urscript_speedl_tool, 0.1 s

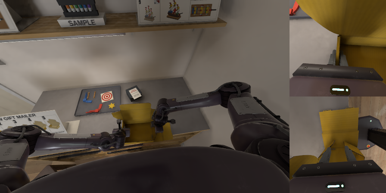R 87 711 227, 0 100 7, 9 7 -99, 46. L -164 742 229, -11 82 56, 99 7 8, 11. Base. Head -9 54. Camera 1589, 0 81 58, 100 0 0

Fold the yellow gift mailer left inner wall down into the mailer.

speedl(in_tool([0.000, 0.000, 0.000, 0.00, 0.00, 0.00]), a=5) # right
rq_move(149) # right
speedl(in_tool([-0.023, 0.006, 0.033, 0.00, 0.00, 0.00]), a=5) # left
rq_move(234) # left
set_base([0.000, 0.000, 0.00])
set_head([0.00, 0.00])
